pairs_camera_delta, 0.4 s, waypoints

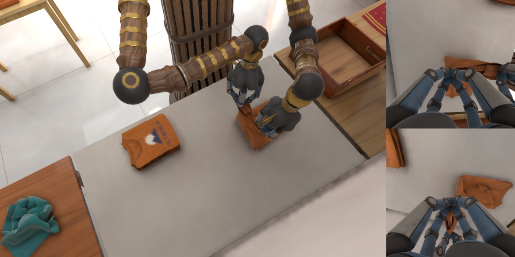R 192 -116 1019, -2 61 79, 98 16 -9, 4, tips 0 -8 178, 9 1 178, -1 15 177, -15 2 177. L 281 3 955, -16 43 89, -97 -25 -5, 0, tips 0 10 179, 9 -2 179, -3 -9 178, -14 -1 172. Base. Camera 1855, -7 -42 -90

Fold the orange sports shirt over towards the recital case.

R: position x=+33 y=-18 z=+14 rotation rx=-0.8 ry=-1.7 rz=+1.0 grip=-4 thumb thumb_x=+0 thumb_y=+22 thumb_z=-15 index index_x=-31 index_y=-1 index_z=-24 middle middle_x=+1 middle_y=-28 middle_z=-19 ring ring_x=+30 ring_y=-2 ring_z=-21 | L: position x=+34 y=-18 z=+15 rotation rx=-1.1 ry=-1.5 rz=+0.8 thumb thumb_x=+0 thumb_y=-25 thumb_z=-17 index index_x=-32 index_y=+2 index_z=-24 middle middle_x=+3 middle_y=+31 middle_z=-23 ring ring_x=+17 ring_y=+1 ring_z=-11
